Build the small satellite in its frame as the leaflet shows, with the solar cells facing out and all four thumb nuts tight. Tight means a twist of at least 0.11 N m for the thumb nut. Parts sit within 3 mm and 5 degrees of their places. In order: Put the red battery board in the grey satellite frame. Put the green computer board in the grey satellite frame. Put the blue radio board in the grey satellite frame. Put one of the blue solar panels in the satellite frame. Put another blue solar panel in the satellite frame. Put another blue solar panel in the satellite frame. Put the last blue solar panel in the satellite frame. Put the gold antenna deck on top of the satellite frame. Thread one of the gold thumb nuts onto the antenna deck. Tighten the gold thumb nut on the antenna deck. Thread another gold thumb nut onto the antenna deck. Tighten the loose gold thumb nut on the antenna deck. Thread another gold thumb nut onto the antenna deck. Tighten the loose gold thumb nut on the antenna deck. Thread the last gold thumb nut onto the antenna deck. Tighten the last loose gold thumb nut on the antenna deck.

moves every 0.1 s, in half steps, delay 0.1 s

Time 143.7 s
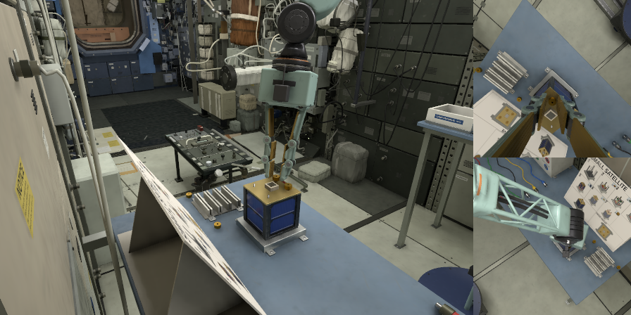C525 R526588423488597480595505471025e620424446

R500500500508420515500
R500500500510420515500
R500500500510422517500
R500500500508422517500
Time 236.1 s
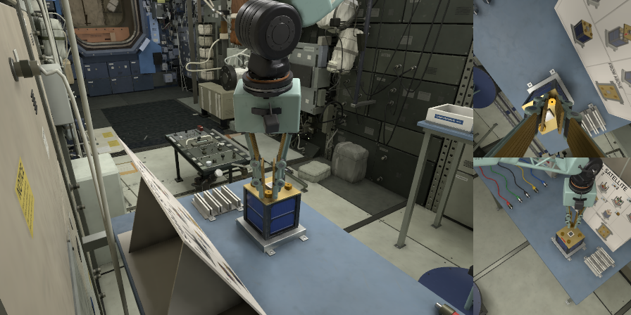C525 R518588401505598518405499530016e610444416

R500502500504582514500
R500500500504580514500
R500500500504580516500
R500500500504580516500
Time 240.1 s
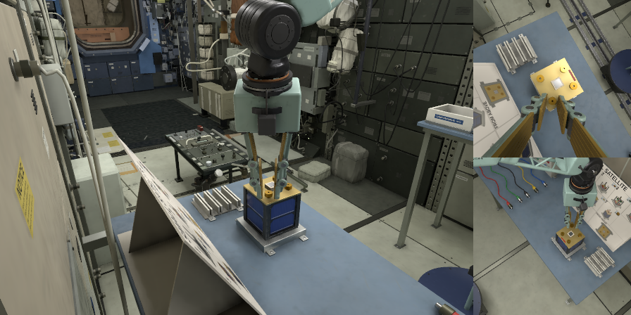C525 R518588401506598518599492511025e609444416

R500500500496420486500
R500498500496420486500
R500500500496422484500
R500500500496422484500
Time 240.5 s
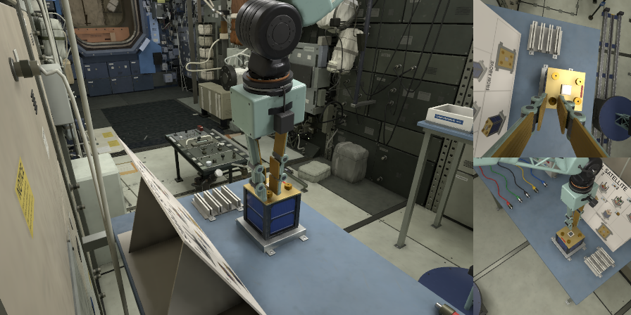C525 R518588401506598518574484566025e609444416

R500502500494420487500
R500500500494420487500
R500500500496422486500
R500500500496422486500
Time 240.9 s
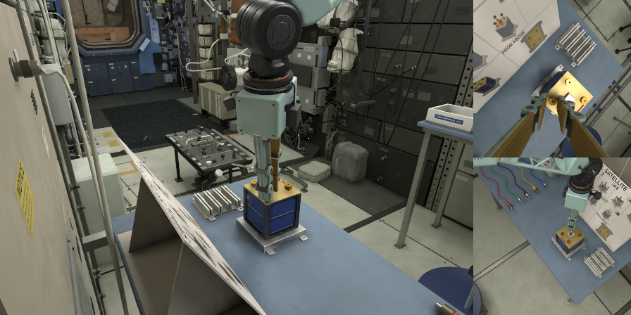C525 R518588401505598517528482594025e610444416

R500500500496420484500
R500498500496420484500
R500502500496420486500
R500500500496420486500
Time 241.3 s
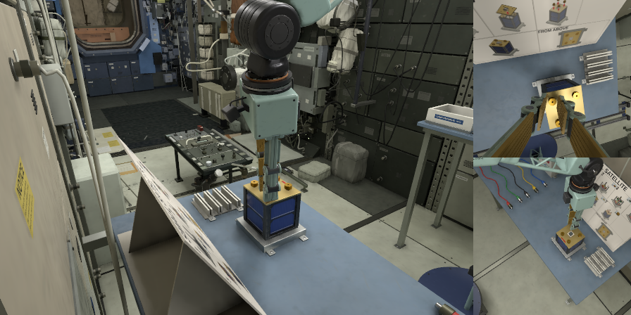C525 R518588401505598518459486590025e609444416

R500500500496420486500
R500500500496422486500
R500500500494422487500
R500500500494420485500
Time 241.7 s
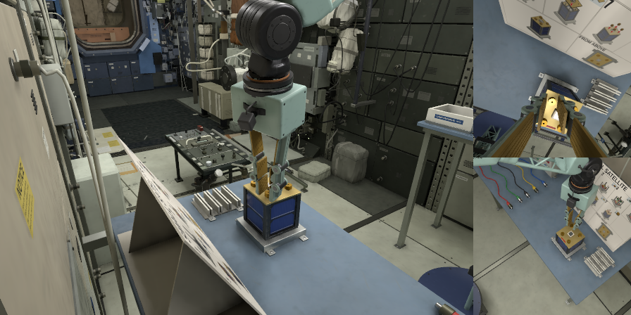C525 R518588401505598517414496550025e610444416

R500500502496420484500
R500500500496420486500
R500500500496420486500
R500500500496422486500
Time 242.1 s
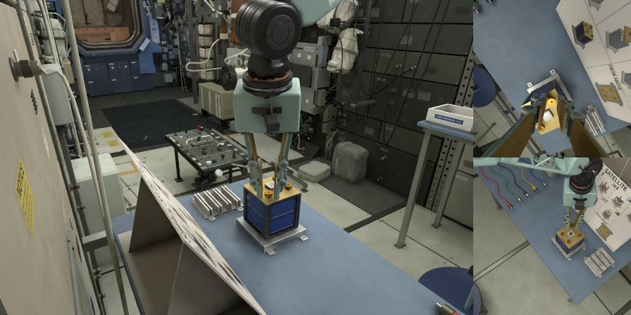C525 R518588401505598518401507491025e609444416

R500500500496422486500
R500500500496420486500
R500500500496420484500
R500500500496420484500
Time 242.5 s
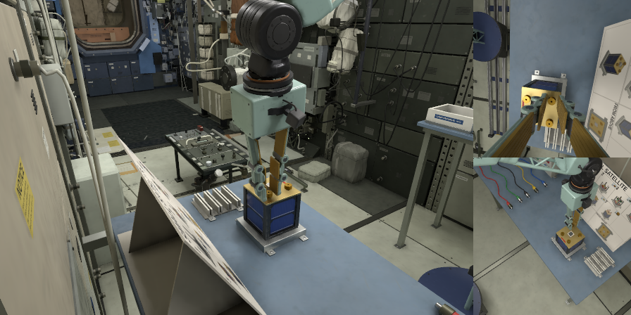C525 R518588401505598518420515441025e609444416

R500500500494420487500
R500500500494422487500
R500500500496422486500
R500502500497444490500
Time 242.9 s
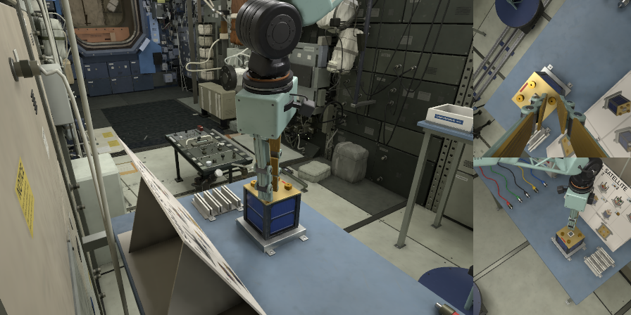C525 R518589401505598518476518405025e610444416

R500500500499478496500
hold
R500502500500502500488
hold
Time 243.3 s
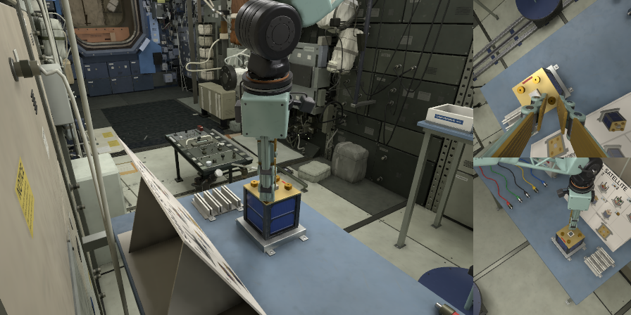C525 R518589401505598518480518404025e609444416

R500500500500500500500
hold
hold
R500500498501524504500
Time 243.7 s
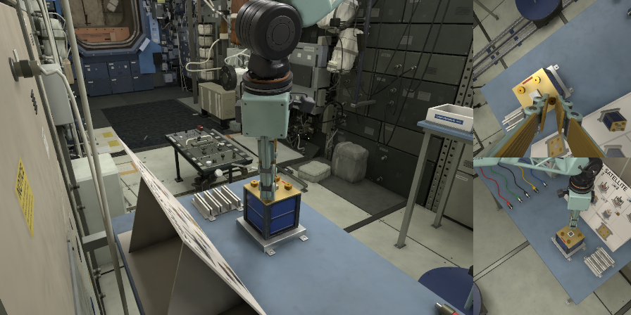C525 R518589401505598518480518404017e609444416

R500500498503558510496
R500500498504576514500
R500500498504580516500
R500500498504582516500
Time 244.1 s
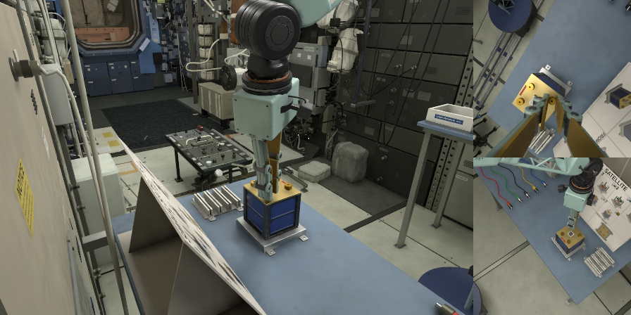C525 R518588401505598518434517427016e610444416

R500500498504582514500
R500500498504580514500
R500500498504580514500
R500500498504582516500
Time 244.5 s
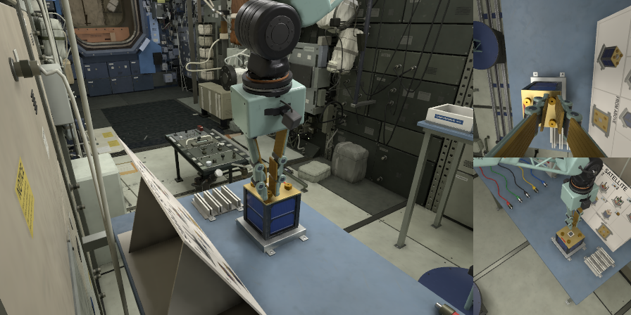C525 R518588401505598518403509479016e609444416

R500500498504582516500
R500500498504580516500
R498502498504580514500
R498500498504582514500
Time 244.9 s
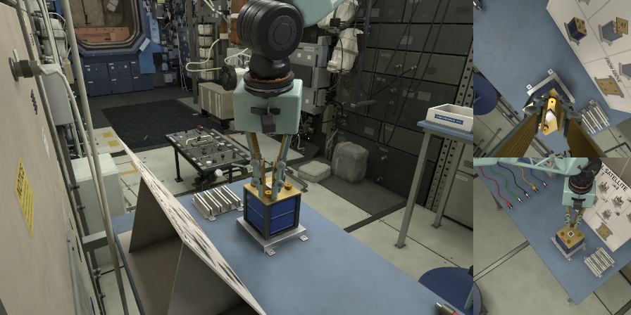C525 R518588401506598518408498539016e609444416

R498500498504582516500
R500500498504580516500
R500500498504580516500
R498500498504582516500
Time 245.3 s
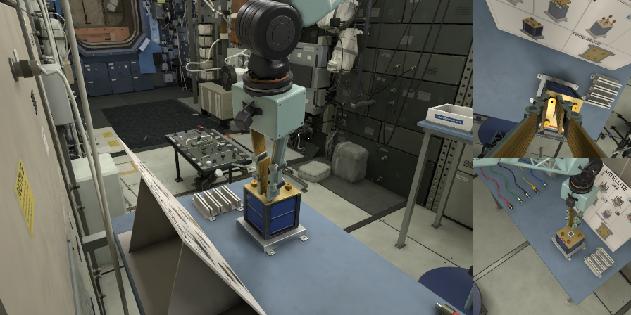C525 R518588401506598518448488585016e609444416

R500500500504580516500
R500500500504580514500
R500500498504580514500
R500500498506580513500
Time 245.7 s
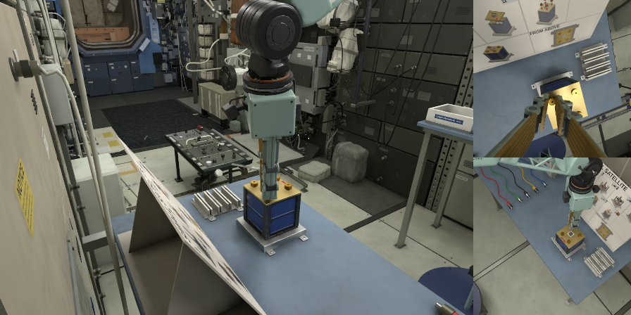C525 R518588401506598517509482598016e609444416

R500500498506580515500
R500500500504578516500
R500500500502578516500
R500502498504580514500
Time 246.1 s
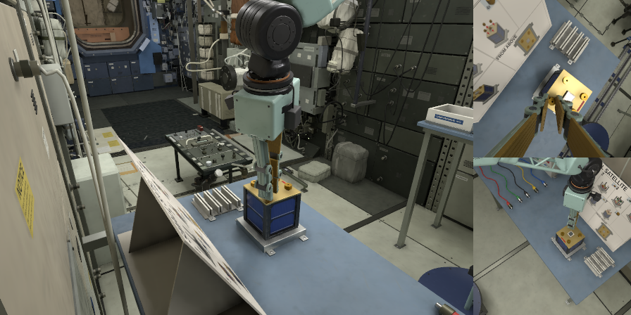C525 R518588401505598517565484574016e610443416

R500502498504580514500
R500502498504580514500
R500502500504578516500
R498502500504578514500
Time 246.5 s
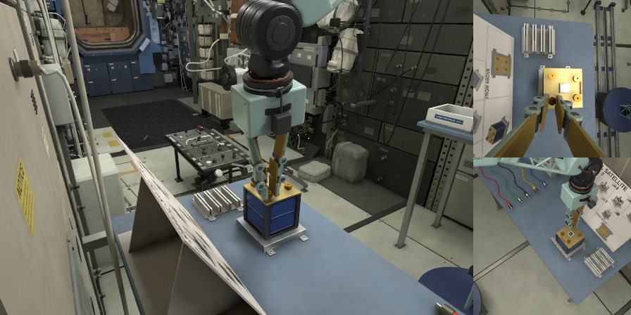C525 R518589401505598518597491522016e610444416

R498500498504580514500
R500500498504580516500
R500500498504578516500
R500500500504578516500
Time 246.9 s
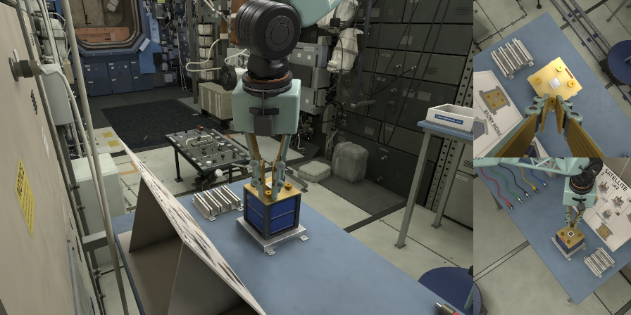C525 R518589401505598518589503455016e610444416

R498500500504580514500
R500500500504580514500
R500502500504562512500
R500500500503528508500
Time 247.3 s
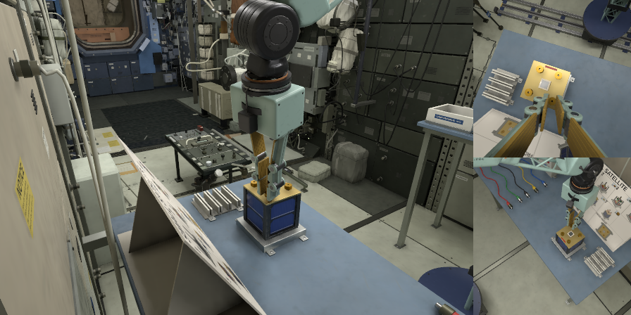C525 R518589401506598517557511419016e609444416

R500500498502506502500
hold
hold
R500500500498500502510
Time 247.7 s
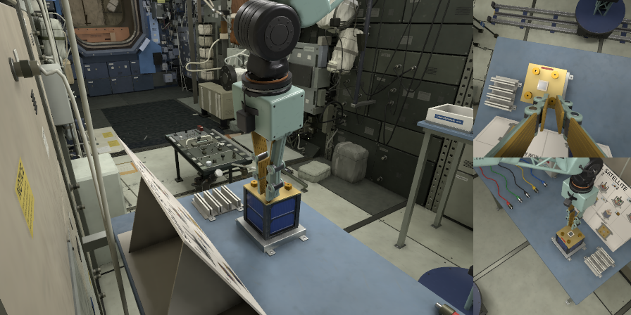C525 R518589401506598518555512417016e609444415

R500500500498500502509
R500500500500500500500
hold
R500500500499482496500
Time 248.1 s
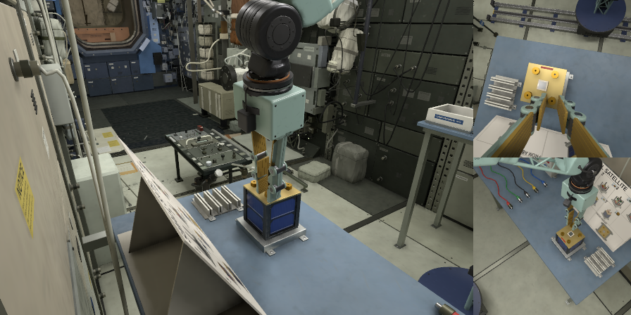C525 R518589401505598518555512417026e609444416

R500500500497448490500
R500500500496426486500
R500498500496420486500
R500500500496420486500
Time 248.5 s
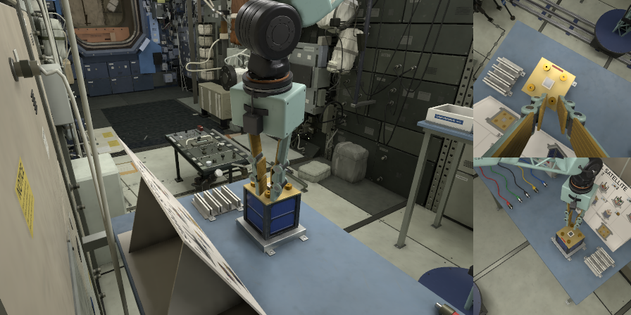C525 R518588401505598518588504453025e610444416

R500500500496420484500
R500500500496420484500
R500500500494422485500
R500500500494422487500
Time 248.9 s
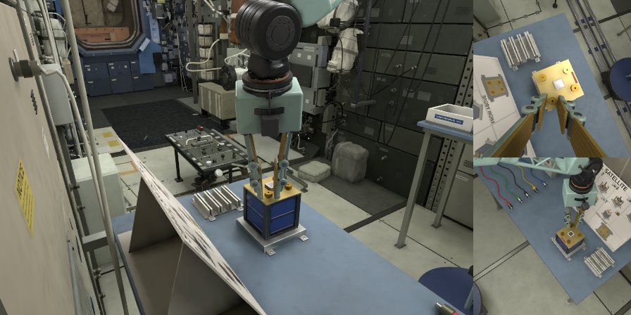C525 R518588401506598517598491520025e609444416

R498500500496420486500
R500500500496420486500
R500500500496420484500
R500500502496420484500
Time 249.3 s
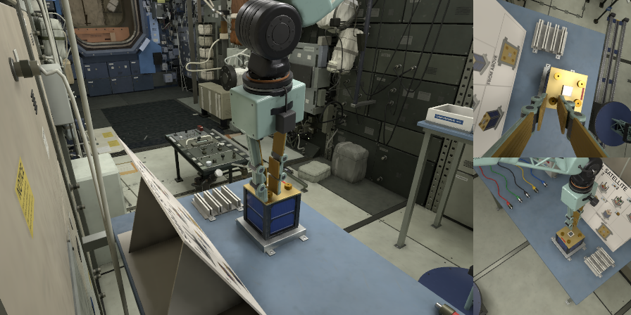C525 R518588401506598518567483573025e609444416

R500500500496422486500
R500500500494422487500
R500500500494420487500
R500500500496420486500
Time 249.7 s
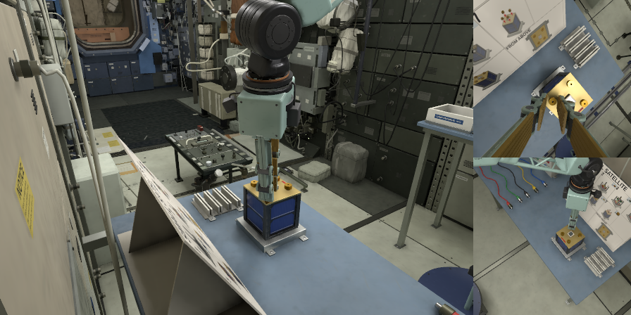C525 R518588401505598517511482598025e610444416

R502500500496420486500
R500500500496420484500
R500500500496420484500
R500500500496420486500
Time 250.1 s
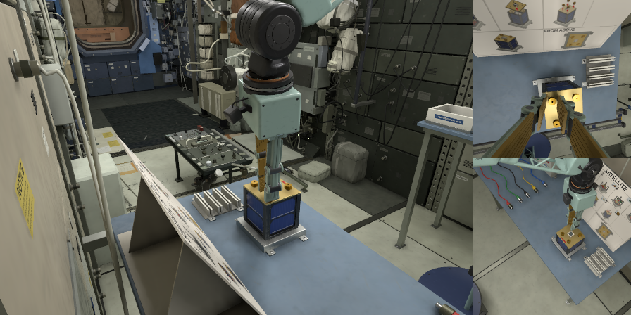C525 R518588401506598517451488586025e609444416

R500500500496422486500
R500500500496422486500
R500502500496420484500
R500500500496420484500
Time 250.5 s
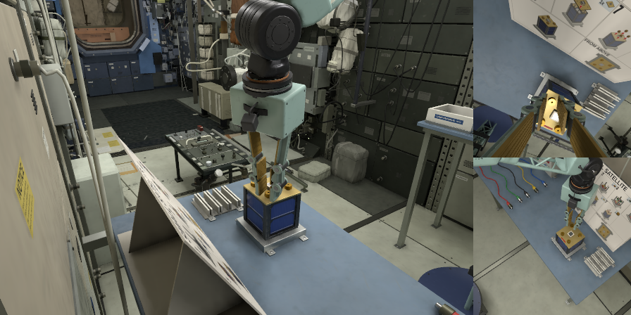C525 R518588401506598518409498542025e609444416

R498500500494420487500
R500500500494420487500
R500498500496422486500
R500500500496422486500
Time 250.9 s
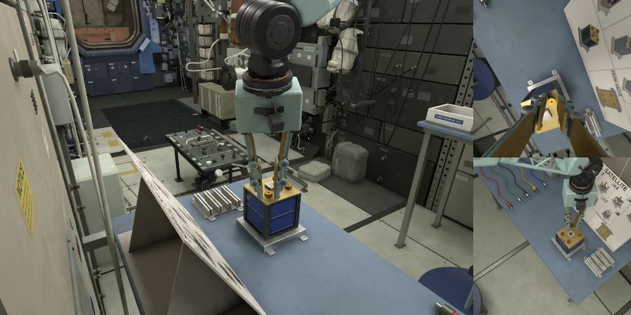C525 R518588401505598517401507490025e609444416

R500500500496420486500
R500500500496420486500
R500502498496420484500
R500500500496420484500
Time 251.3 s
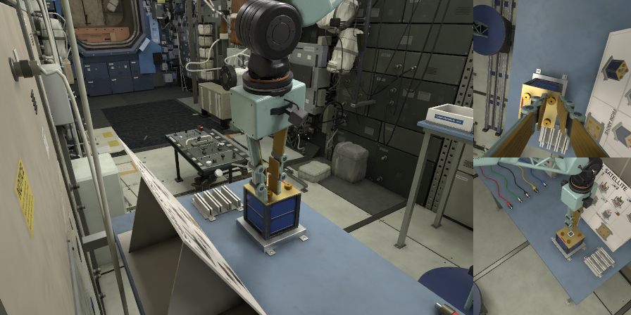C525 R518588401506598518426516434025e609444416

R500500502494420487500
R500500500494422487500
R500502500496434488500
R500502500499464494500
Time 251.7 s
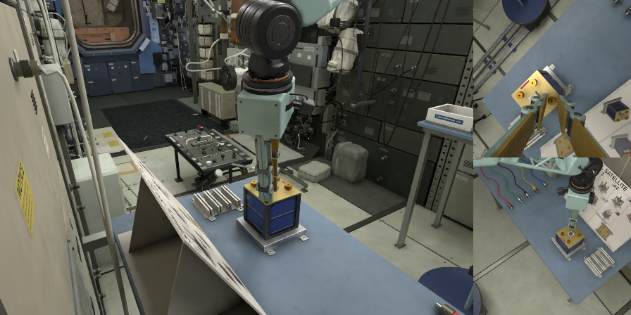C525 R518589401505598518479518404025e609444416

hold
hold
R500500500500502500488
hold
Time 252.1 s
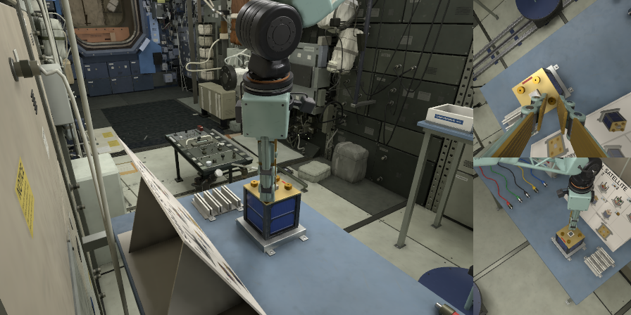C525 R518589401505598518480518404025e610444416

hold
hold
R500500498500512502500
R500500498501544508500
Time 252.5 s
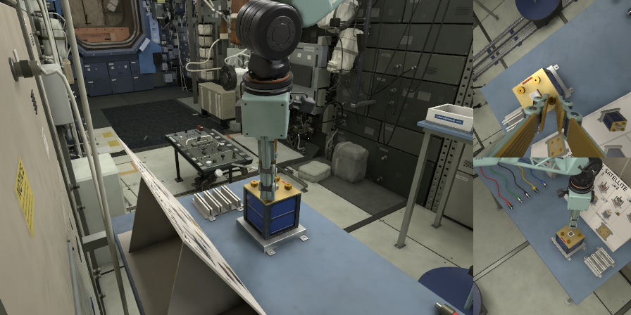C525 R518589401505598518476519405016e609444416

R500500500504570512496
R500500500504580514500
R500500498504580516500
R500500498504580516500
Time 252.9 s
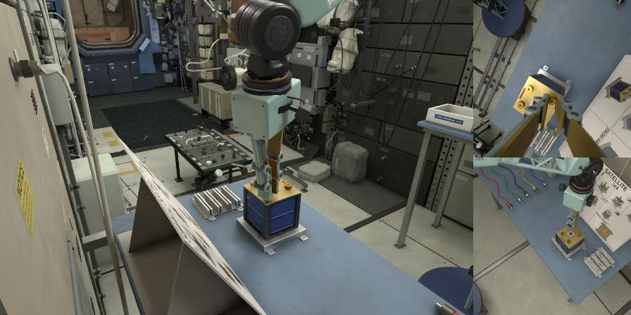C525 R518589401505598517427516434016e609444416

R500500498504580514500
R500500498504580512500
R500500498504580514500
R500502498506578515500
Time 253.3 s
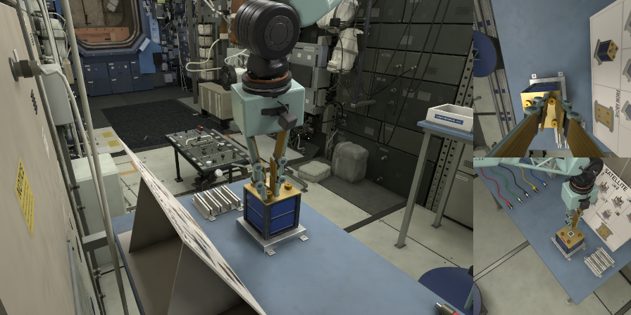C525 R518589401506598517401508489016e609444416

R500500498504578516500
R498500498504580514500
R498500498502580514500
R498502498504580516500
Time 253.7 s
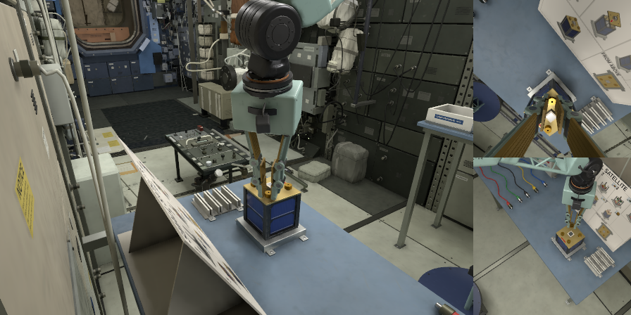C525 R518589401506598517416496555016e609444416

R500500498504580516500
R500500498504580516500
R500500500504580514500
R500500500506578513500
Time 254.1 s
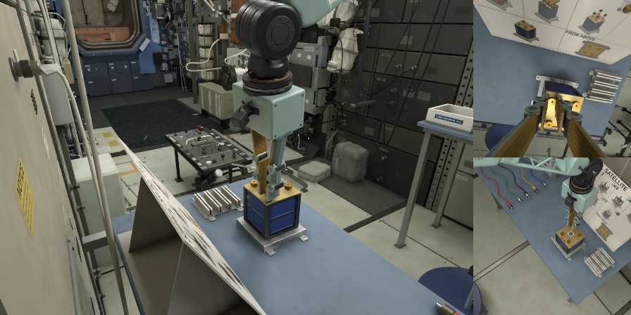C525 R518589401506598517464486592016e609444416

R500500500506580513500
R500500498506580515500
R500500498504580516500
R500500498504580516500
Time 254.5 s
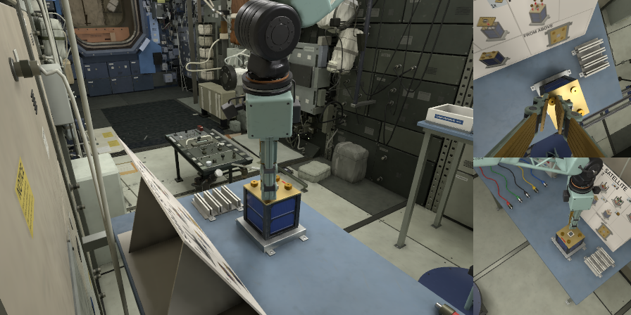C525 R518589401505598518518481597016e609444416

R500500500504578514500
R500500500504578514500
R500500500504580514500
R500502498504580516500
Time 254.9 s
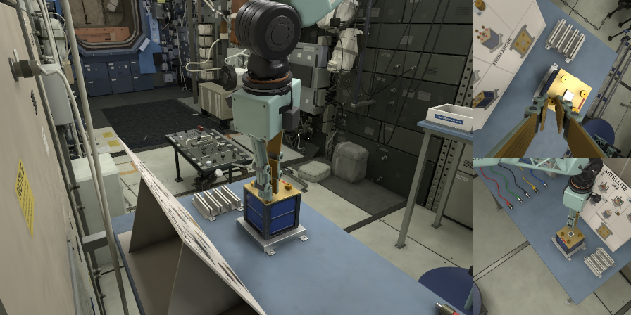C525 R518589401506598518572484568016e609444416

R500502498504580516500
R500502498504580516500
R500500498504580514500
R498500498504580514500
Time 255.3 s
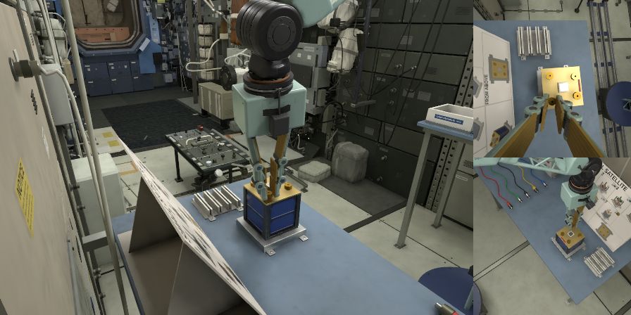C525 R518589401506598518600493505016e609444416

R498500498504578514500
R500500500504578516500
R500502500504580516500
R500500500504580516500
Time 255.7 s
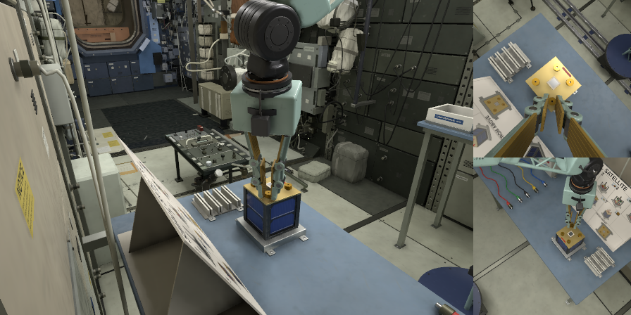C525 R518589401506598518584505447016e609444416

R498500498504580514500
R500500498504572514500
R500500498503542510500
hold
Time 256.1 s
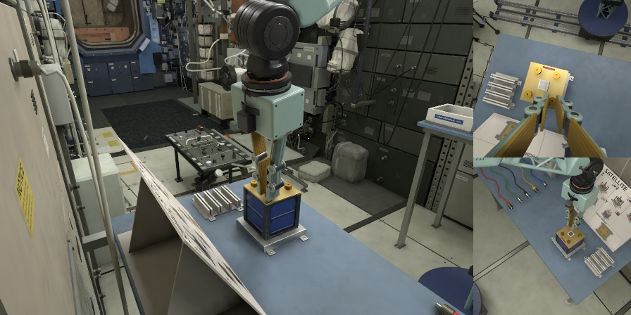C525 R518589401505598518555512417016e609444416

R498500500500500500500
hold
R500500500500500500510
R500500498500498502509
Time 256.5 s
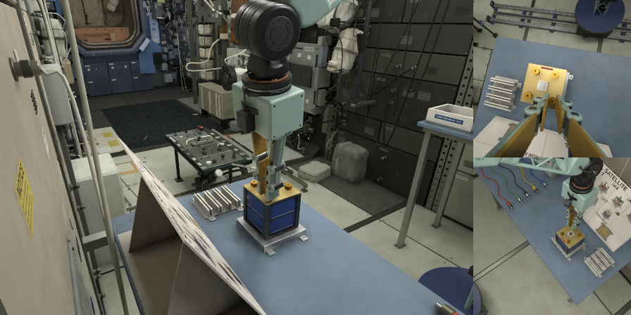C525 R518589401506598518555512417017e609444416

hold
R500500500500500500500
R500500502500492498500
R500500502497464492500
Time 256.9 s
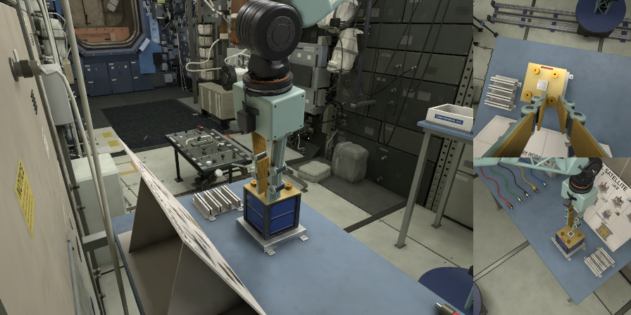C525 R518589401505598518557512419025e609444416

R500498500496436488500
R500500500496422486500
R500500498496420486500
R500500500494422487500
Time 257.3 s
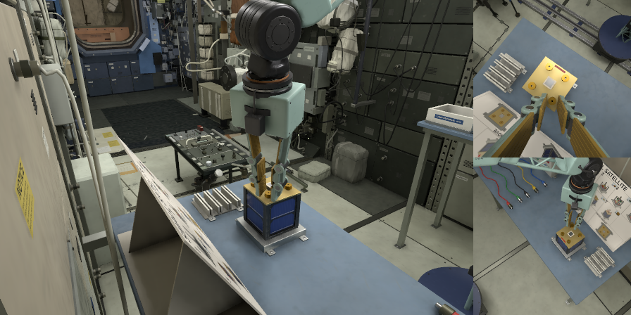C525 R518589401505598518594501467025e609444416

R500500500496422486500
R500498502496422486500
R500500500496422484500
R500500500496422484500
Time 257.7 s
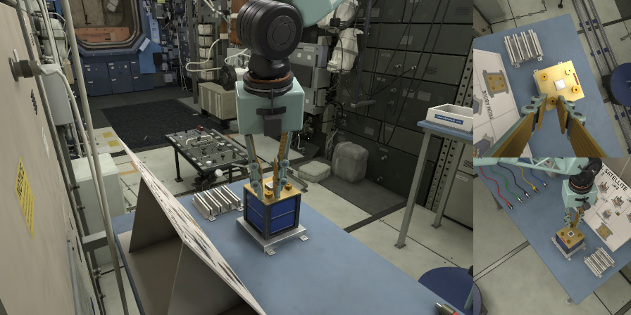C525 R518588401506598518596490526025e609444416

R500500498496422486500
R500500500496424486500
R500500500496422486500
R500502500494422485500
